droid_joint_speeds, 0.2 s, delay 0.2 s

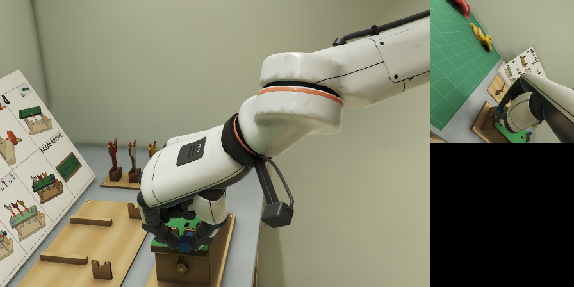R joints -30 -17 122 -56 58 19, 503 122 140, 8 -35 -93, 99 16 3, 0, tips 21 56 175, 22 88 177, 9 64 89, -15 61 79, -31 59 72. Torso joints 316. Base. Camera 301 630 534, 27 -87 -41, -96 -29 -1

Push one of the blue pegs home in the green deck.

[0.02, 0.00, 0.03, 0.00, -0.04, 0.02, 1.00, 0.000, 0.000, 0.000, 0.000, 0.000, 0.000, 0.000, 0.000, 0.000, 0.000, 0.000, 0.000, 0.000, 0.000, 0.000, 0.000, 0.000, 0.000, 0.00]
